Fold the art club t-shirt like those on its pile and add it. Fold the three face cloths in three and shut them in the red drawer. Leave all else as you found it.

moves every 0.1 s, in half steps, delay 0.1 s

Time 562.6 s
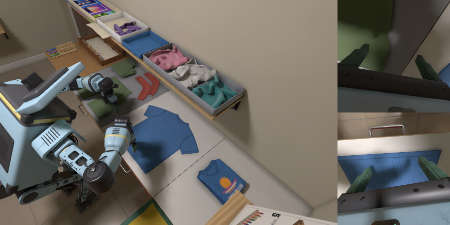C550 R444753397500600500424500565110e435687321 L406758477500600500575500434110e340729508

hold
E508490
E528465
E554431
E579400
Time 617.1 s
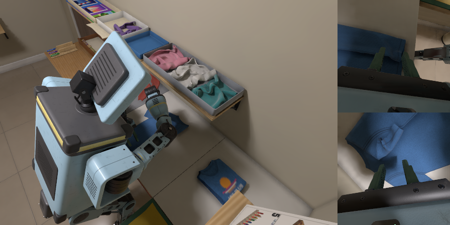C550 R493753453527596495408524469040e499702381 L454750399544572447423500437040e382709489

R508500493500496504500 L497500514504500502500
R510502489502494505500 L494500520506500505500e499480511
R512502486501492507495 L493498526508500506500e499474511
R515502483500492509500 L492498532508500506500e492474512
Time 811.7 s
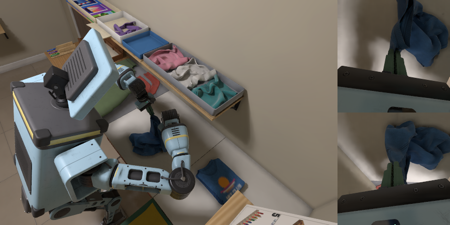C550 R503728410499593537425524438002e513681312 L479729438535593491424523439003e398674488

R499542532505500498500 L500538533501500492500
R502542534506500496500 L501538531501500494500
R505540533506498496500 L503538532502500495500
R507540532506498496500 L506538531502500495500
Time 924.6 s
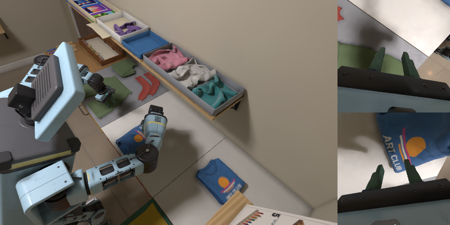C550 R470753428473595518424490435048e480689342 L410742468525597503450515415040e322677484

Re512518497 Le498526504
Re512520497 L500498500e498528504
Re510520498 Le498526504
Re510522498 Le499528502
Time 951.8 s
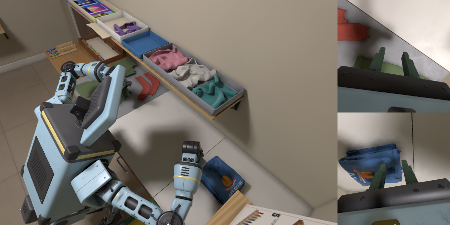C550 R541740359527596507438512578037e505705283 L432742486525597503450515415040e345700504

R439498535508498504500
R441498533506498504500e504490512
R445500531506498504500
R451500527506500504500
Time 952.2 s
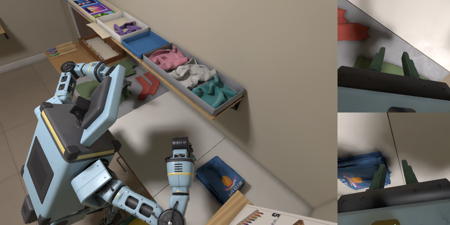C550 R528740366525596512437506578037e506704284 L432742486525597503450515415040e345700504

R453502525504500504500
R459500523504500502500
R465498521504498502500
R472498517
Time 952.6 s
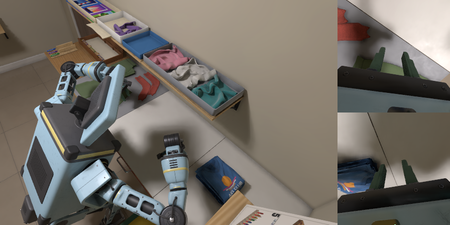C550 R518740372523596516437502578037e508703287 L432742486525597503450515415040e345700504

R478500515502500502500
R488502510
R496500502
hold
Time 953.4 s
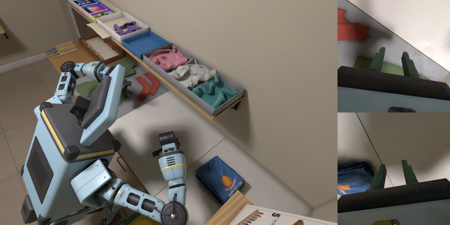C550 R513740375521596517437500577041e509702290 L432742486525597503451515414040e345700504

R465502531502500498497 L497500478498474498500
R457502539 L495500472496468498500
R453504541 L495500468496466496500
R453506543 L497500468496464496500
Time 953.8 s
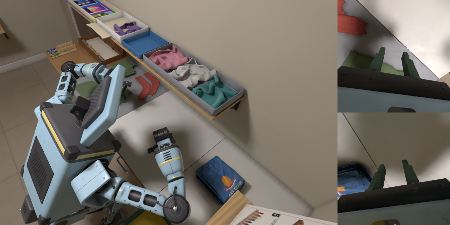C550 R506741381522596518437500577040e511700297 L431742481526597505467514407040e345700504

R453504543502498498500 L497498468494464498500
R453504543e511486560 L497498468494466498500
R453504543e509482560 L497500468496466496500
R453504543502500500500 L497502470496466496500
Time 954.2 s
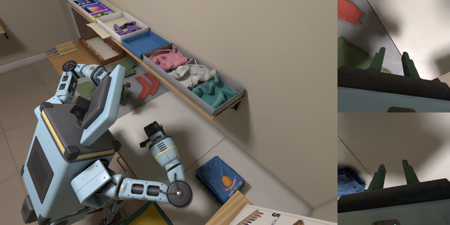C550 R496742390523595519436500577040e514698310 L431742474526596509493511401040e348698504

R461504535 L497502474496470498500
R471502525 L496500480496478500500
R486500514 L498500488498488500500
R494500504
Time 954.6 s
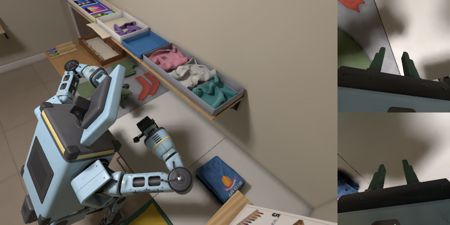C550 R487742398523595519436500577040e515696322 L430742469525596512515508402040e352697504

R500500500500500498500
hold
R500500500
hold
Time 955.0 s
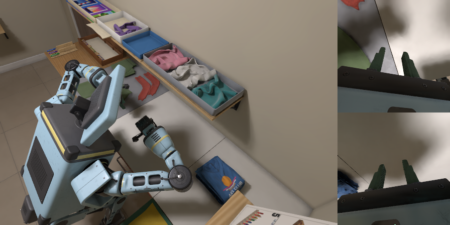C550 R487742398524595519436500577040e515695323 L430742468525596512517508402040e352697504

R500494500 L500494500
R500484500e502504500 L500484500e500500502
R500474500e502502500 L500474500e502498502
R502468500e500494500 L500468500e504490500
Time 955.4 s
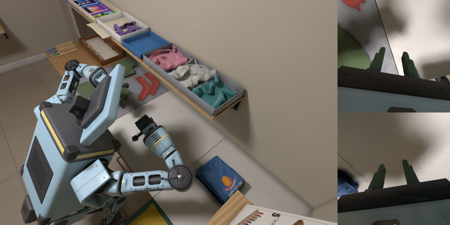C550 R487740398524595520436500577040e515696323 L430740468525596512517508402040e352697504

R502460500500500500500e498484500 L500460500e504482500
R500450500e496478502 L500450500500500498500e502478498
R498446500e496476502 L500446500e504476498
R498450500e496472502 L500450500e504474496
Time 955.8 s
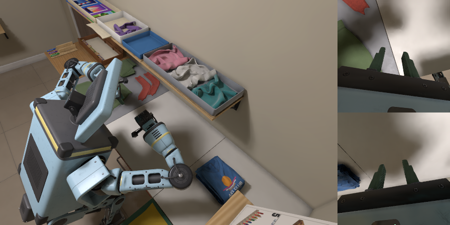C550 R487730398524595520436500577040e515692324 L430730468526596512517508402040e353693504

R500456500e496468500 L500456500e504470496
R502462500e496472500 L500462500e502472496
R500462500e496472500 L500460500e502470496
R500456500502500498500e496468498 L500456500e500466496
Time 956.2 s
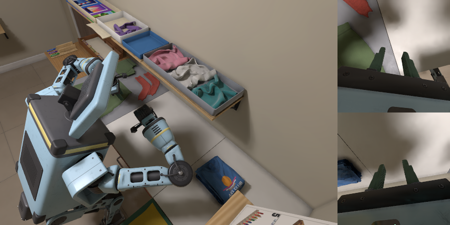C550 R487719398524595520436500577040e514684324 L430719468526596512517508402040e353686503

R500454500e496466498 L500456500e500466496
R500458500e496466500 L500458500e500468496
R500464500e496470500 L500462500502500500500e502470496
R500464500e496472500 L500464500e502472496
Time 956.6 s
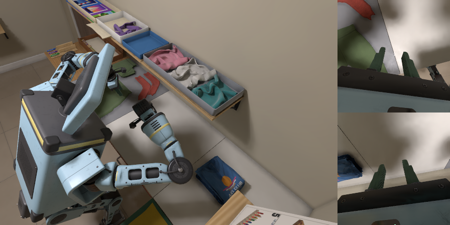C550 R487711398525595521436500577040e513679324 L430711468526596513517508402040e354680502

R500462500e494468500 L500462500e500470496
R500462500e494466498 L500460500e498468494
R500458500e492464498 L500460500e496464494
R500452500e492460496 L500454500500500498500e496458492
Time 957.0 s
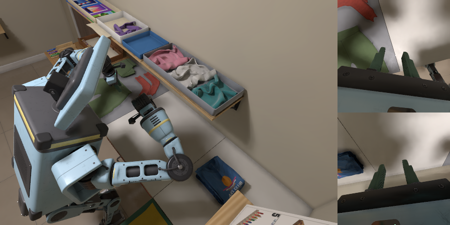C550 R487702398525595521436500577040e512672323 L429703468526596513517509402040e354674501

R500454500e490460496 L500454500e496460492
R500456500e490460496 L500456500e496462492
R500458500e488462494 L500458500e496462490
R500460500e486462494 L500460500e494462488
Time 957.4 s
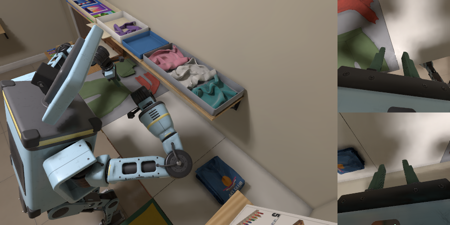C550 R487692398525595521436500577040e510663323 L430693468527595513517509402040e353665500

R500458500e484460492 L500458500e492458486
R498462500e482462492 L500460500e492462486
R498468500e480468492 L498468498e492468484
R500478500e478474489 L500478500500500502500e490472482
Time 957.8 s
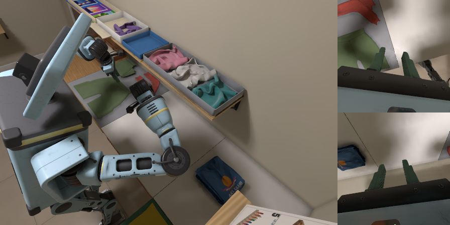C550 R487684398525595521436500577040e507655321 L429684468527595513517509402040e351657497

R502490500e484490494 Le496486486
R502500500498500502500e492506500 L502500500498500502500
R500508500 L500508500e504514498
hold
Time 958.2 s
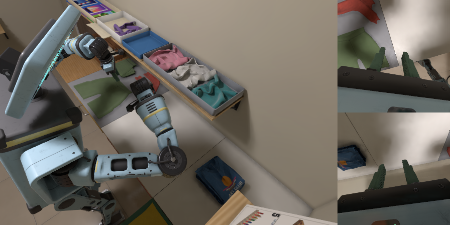C550 R487683398523595519436500577040e503653320 L430683468525596512517508402040e350653494

hold
hold
hold
E514491
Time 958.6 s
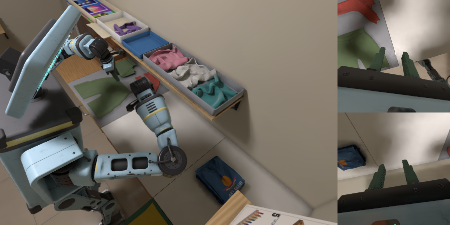C550 R487682398524595520436500577040e503653320 L430683468525596512517508402040e350654494

E541475
E573456
R500498500 E595443
E598441
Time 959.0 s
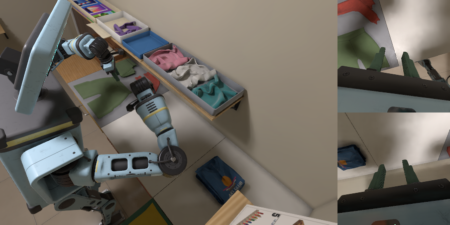C550 R487682398524595520436500577040e503653320 L430683468525596512517508402040e350654494

E579453
hold
hold
hold
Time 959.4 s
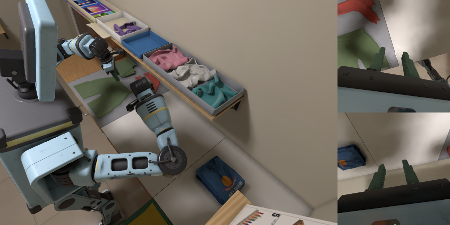C550 R487682398524595520436500577040e503653320 L430683468526596512517508402040e350654494

hold
hold
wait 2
R500494500498494499500 L500492500502504501500
R500488500498488496500e501480498 L501486498504508500500
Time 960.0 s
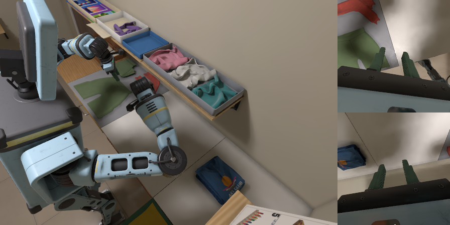C550 R487682398524595520436500577040e503653320 L430682468525596512516508402040e350654494

R502482501499486495500e501468494 L504480498504512500500
R502478501497482493500e500472496 L504478498506514501500
R502474501495478492500e500480500 L505474499509516501500
R502474501495476492500e500482500 L507470497509520501500
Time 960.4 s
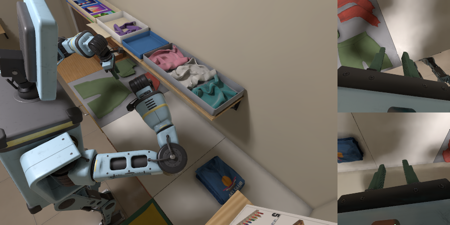C550 R487678399525595521427505568040e503648320 L430678468526596514507513401040e352652494

R504472500495472492500 L509468494511522502500
R504468500495468490500 L510464495512524500500
R503466502493468489500e497474501 L510464495512526500500e509468496
R502466504493466489500e497460498 L511464493512528503500e507456497
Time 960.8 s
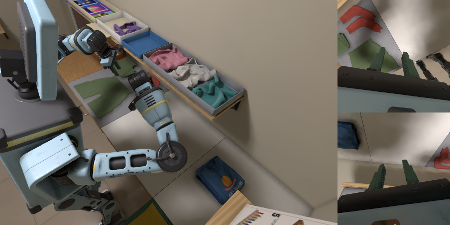C550 R488672399527594522414513550040e503644319 L432671467528594517490520403040e355649494

R504464505493464489500e496460495 L513462494512528503500e512460496
R507466504493466489500 L515464495513528501500
R507466504493466489500 L515462495513528501500
R507470504493464489500 L515464495513528501500
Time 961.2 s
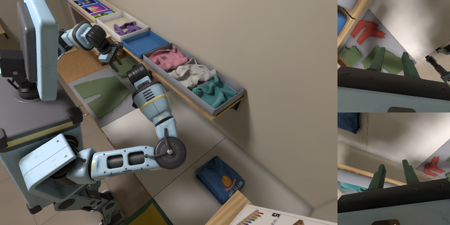C550 R489664400529592525406523526040e503637319 L435663466531593520469529410040e357641493

R507470504495466490500 L516468493513526501500e509470494
R506470506496466488500 L516468493513526501500e504462493
R506470506494464487500 L518468494511528502500e507468492
R508474507493466489500 L516474496511528502500
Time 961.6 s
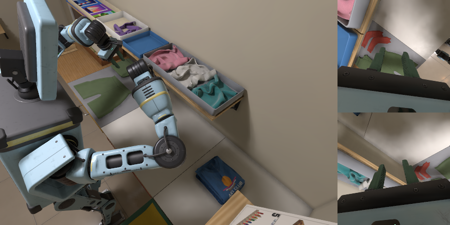C550 R491657401530591529406533495040e502634319 L439655464534591522449538423040e360633491

R509472508493466489500 L519474495513528501500
R508476507493464489500 L519474495513528501500
R509478505493464489500 L520476494513528501500
R510478506493466489500 L521478496515526502500
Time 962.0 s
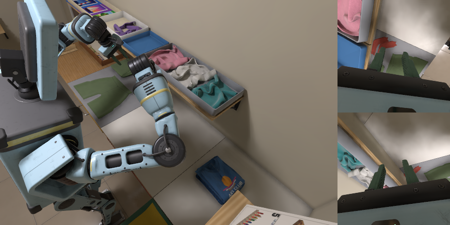C550 R492652402530590531412539472040e502632319 L443650463537590523435543437040e363631490

R512478507492466486500 L524478498517526503500
R514478508493468484500 L526480499517524503500
R517478510492468483500 L529480502516524505500
R519478514491468480500e494482506 L531480503516526505500
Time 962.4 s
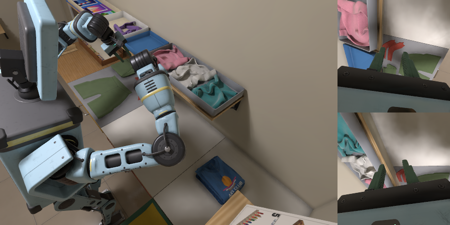C550 R495647404531589534429545446040e501630319 L449645463540588526422548459040e368628487

R522480518491468480500 L535480505517526503500
R524480519492470483500 L536482506517526503500
R528482519492470483500 L540484508517526503500
R531478521491470480500 L542480507517524503500
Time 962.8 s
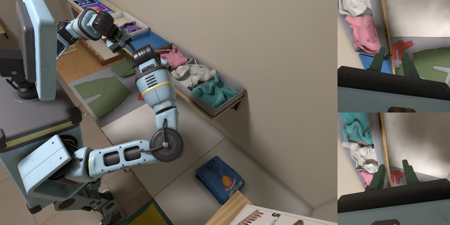C550 R500643408535587535447549430040e500628321 L456641464542586529415549478040e372626485

R535480524491468480500 L544482508517524503500
R538480526491468480500 L548482510517526503500
R541482529491468480500 L549484511517526503500
R540482531493468481500 L550484510517526503500
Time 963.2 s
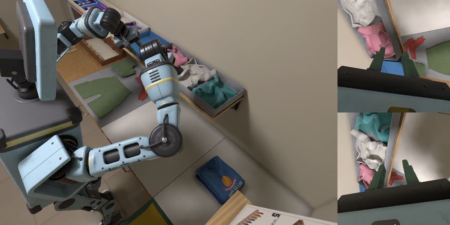C550 R509638414539584538476549416040e499626325 L467637466546583531412547504040e379623480

R542482530493470481500 L554486512517526503500
R542484530491470480500 L557486514517524503500
R542486530491470480500 L555488513517524503500
R542486530492470483500 L554490512515524502500
